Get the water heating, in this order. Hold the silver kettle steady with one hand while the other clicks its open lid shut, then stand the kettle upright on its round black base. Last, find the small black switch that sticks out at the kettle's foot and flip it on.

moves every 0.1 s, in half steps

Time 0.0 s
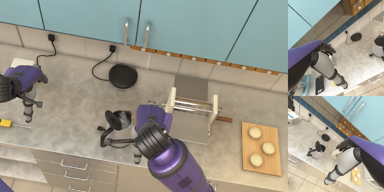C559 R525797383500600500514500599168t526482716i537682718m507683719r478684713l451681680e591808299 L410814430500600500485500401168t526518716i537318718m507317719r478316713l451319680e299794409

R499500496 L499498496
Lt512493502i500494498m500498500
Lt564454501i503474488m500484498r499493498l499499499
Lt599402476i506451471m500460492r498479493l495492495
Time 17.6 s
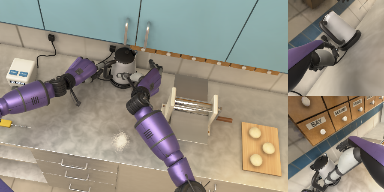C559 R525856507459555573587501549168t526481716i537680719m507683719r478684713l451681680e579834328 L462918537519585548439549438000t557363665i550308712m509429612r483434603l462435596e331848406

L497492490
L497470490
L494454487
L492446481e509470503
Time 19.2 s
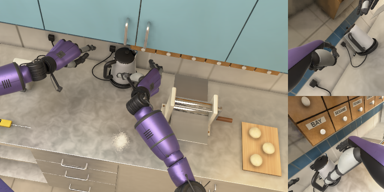C559 R525856507459555573587501548168t526481716i536680719m507683719r478684713l451681680e579835328 L442879536520585549440550438000t557363665i550308712m509429612r483434603l462435596e302824413

hold
L498498494
hold
hold
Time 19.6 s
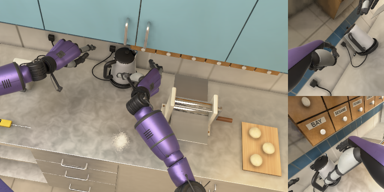C559 R525856507459555573587501549168t526481716i536680719m507683719r478684713l451681680e579835328 L442879536519585549440550438000t557363665i550308712m509429612r483434603l462435596e302824413

hold
hold
hold
hold
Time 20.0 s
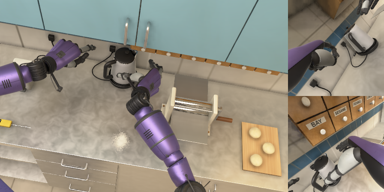C559 R525856507459555573587501549168t526481716i536680719m507683719r478684713l451681680e579835328 L442879536519585549440550438000t557363665i550308712m509429612r483434603l462435596e302824413

hold
hold
hold
hold
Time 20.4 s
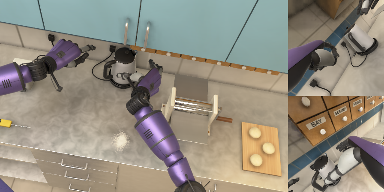C559 R525856507459555573587501549168t526481716i536680719m507683719r478684713l451681680e579835328 L442879536519585549440550438000t557363665i550308712m509429612r483434603l462435596e302824413

done
